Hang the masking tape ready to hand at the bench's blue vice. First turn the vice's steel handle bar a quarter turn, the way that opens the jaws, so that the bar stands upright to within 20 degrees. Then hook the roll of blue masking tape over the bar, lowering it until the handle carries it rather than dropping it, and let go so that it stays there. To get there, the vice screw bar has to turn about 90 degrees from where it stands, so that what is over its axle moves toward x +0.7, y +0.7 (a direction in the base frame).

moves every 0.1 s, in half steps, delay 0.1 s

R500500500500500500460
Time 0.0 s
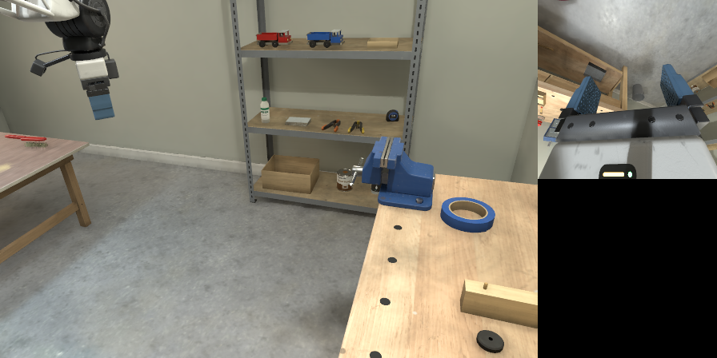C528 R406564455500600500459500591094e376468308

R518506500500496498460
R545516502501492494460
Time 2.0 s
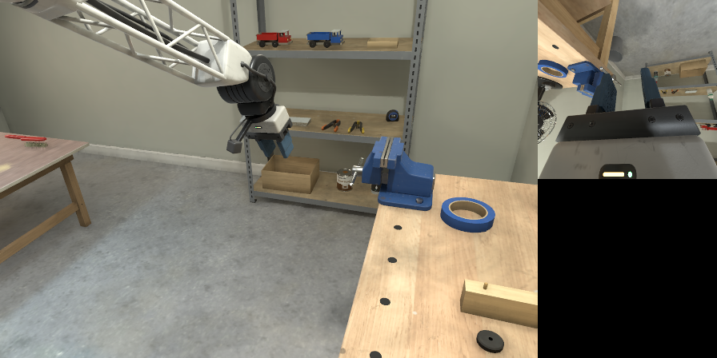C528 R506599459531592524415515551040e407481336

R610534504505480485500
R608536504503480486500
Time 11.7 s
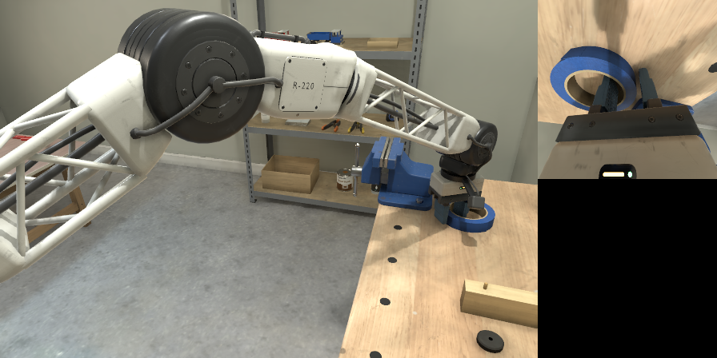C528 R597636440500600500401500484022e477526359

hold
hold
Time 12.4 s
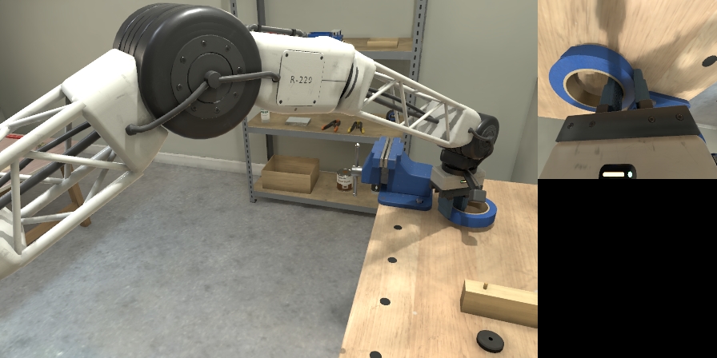C528 R597628440500600500401500485021e474521358

R479394522499512494500
R473396527499512494500
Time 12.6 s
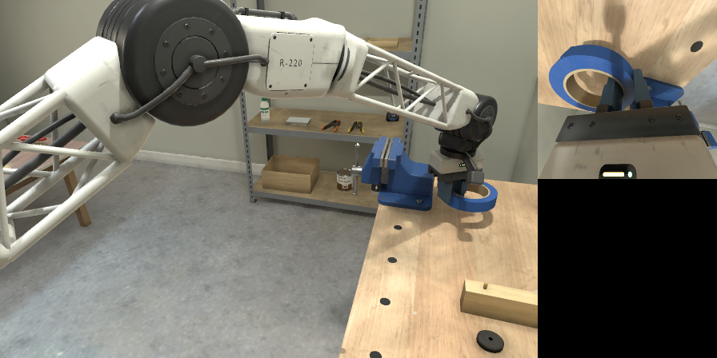C528 R595617442503600500401503488021e470516357

R459410538498514491500
R444426549498516489500
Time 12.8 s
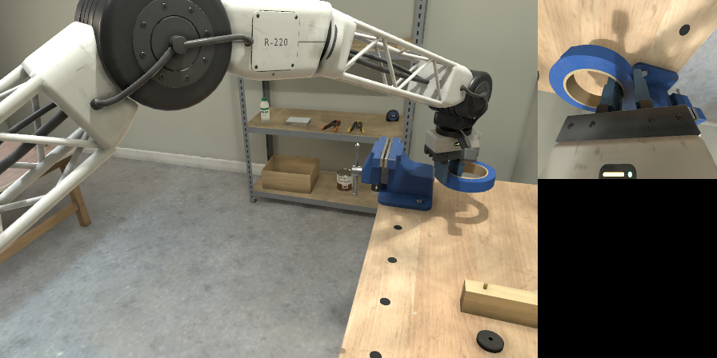C528 R591606445505600499400505493021e466512357

R430456562498518489500
R425478569498518489500
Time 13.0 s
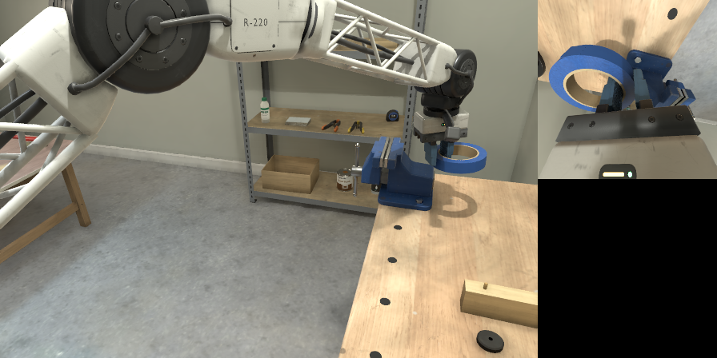C528 R585600451509600498400509499021e460509359

R420494574498516489500
R418496574500516490500
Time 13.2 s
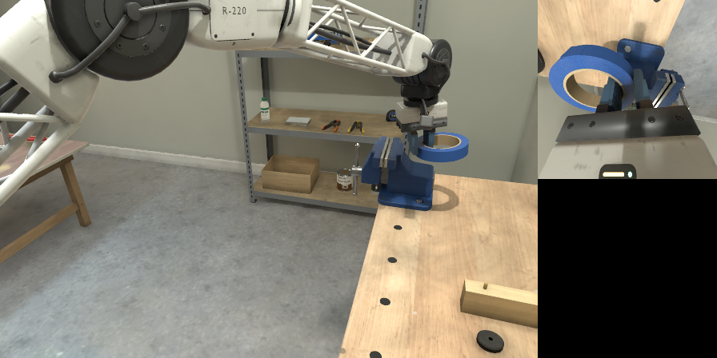C528 R577598458513599497401513506021e455507362

R418496574500518490500
R418500572498518489500
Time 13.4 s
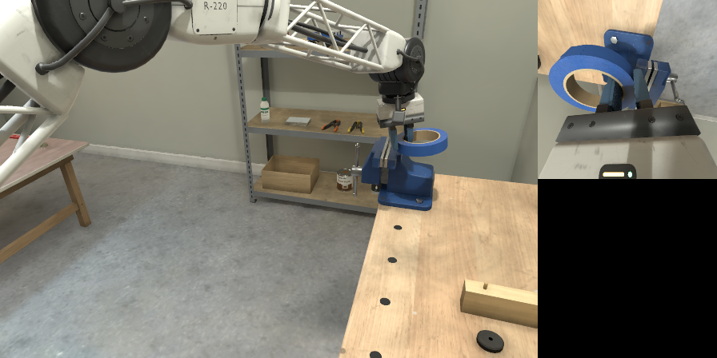C528 R568598466517599496402517512021e450505365

R418504572498516489500
R420508572498516489500
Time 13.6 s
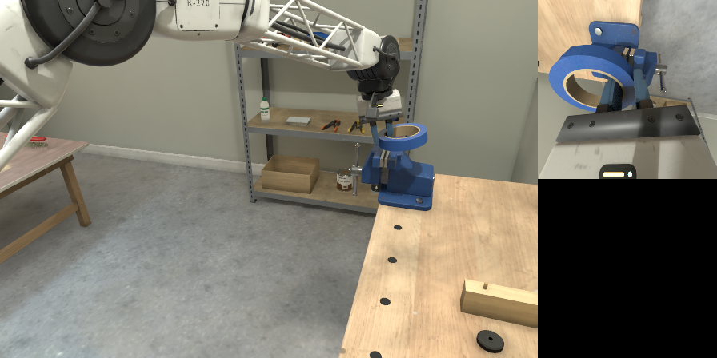C528 R559598473520598494404521518021e445505368

R427514568500516490500
R433520559500514492500
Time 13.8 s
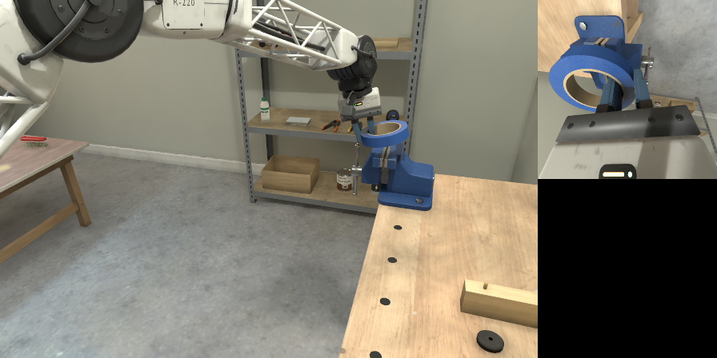C528 R551599481524597492406525524021e441505371

R443522551500514492500
R451524544499512494500
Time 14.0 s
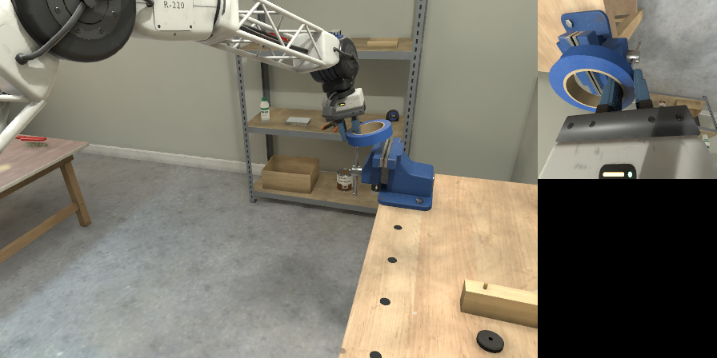C528 R544601487526596491408527529021e438506375

R467518529499508494500
R480512518499504496500
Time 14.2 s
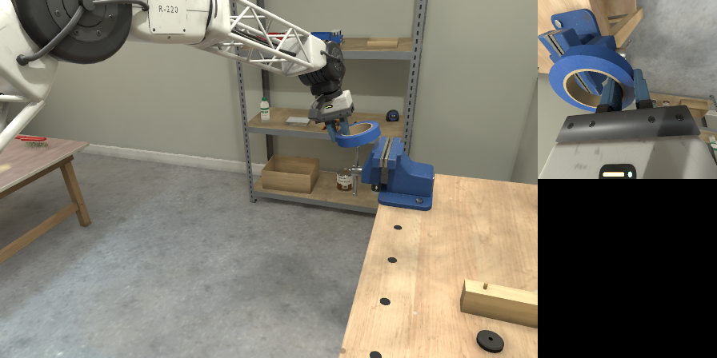C528 R539604491528596490410530532021e437507377

R490504508
hold
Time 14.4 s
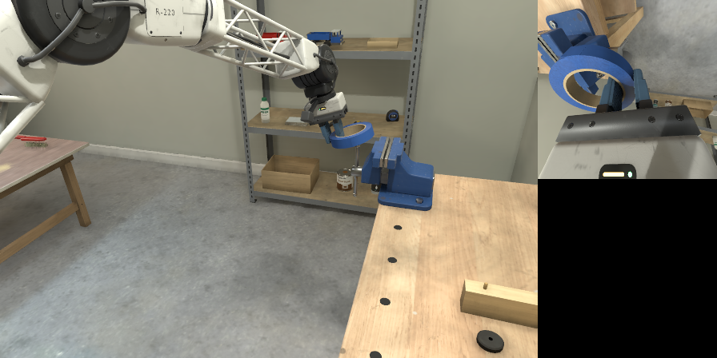C528 R537605492529595489411531533021e436507378

hold
hold
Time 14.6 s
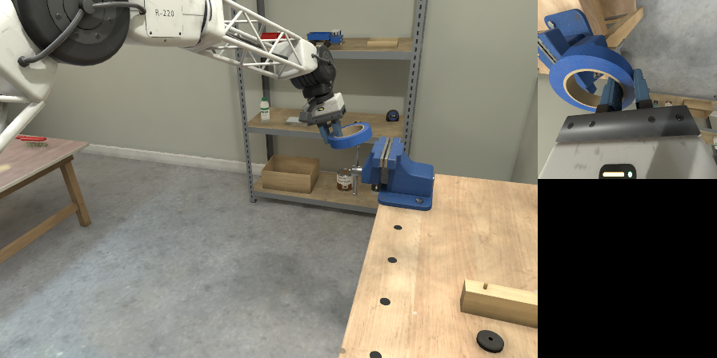C528 R537605493529595489411531533021e436507378

R504518501496500489500
R506538499493500478500e493520511
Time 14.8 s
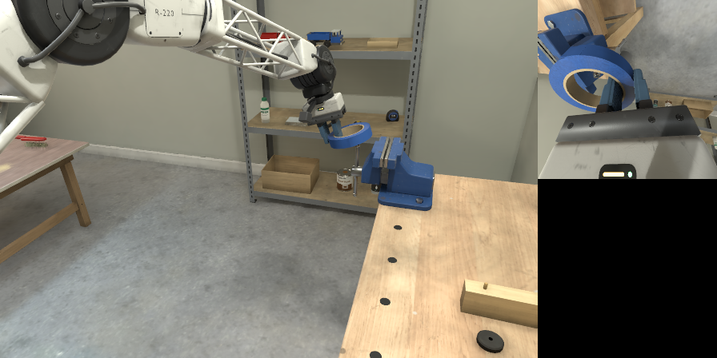C528 R537606493532594488412534533021e436508378

R507550497490500473500
R509546496490500473500
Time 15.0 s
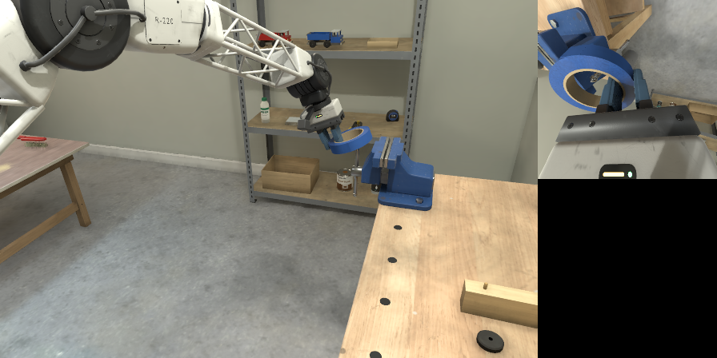C528 R538611492540590485416543532021e435510379

R511546496490500473500
R511544496490500473500
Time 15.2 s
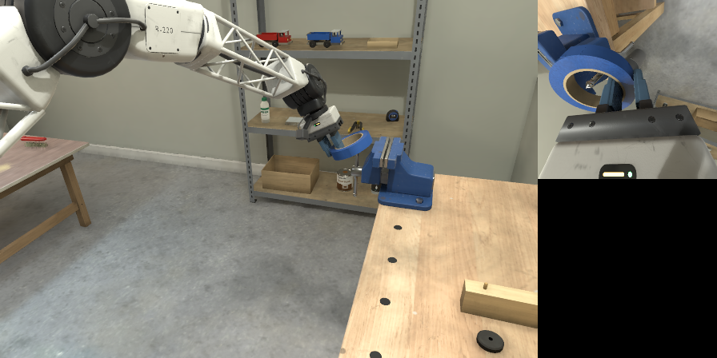C528 R539616492549585482420552530021e434513381

R511538496490500473500
R509538496490500473500
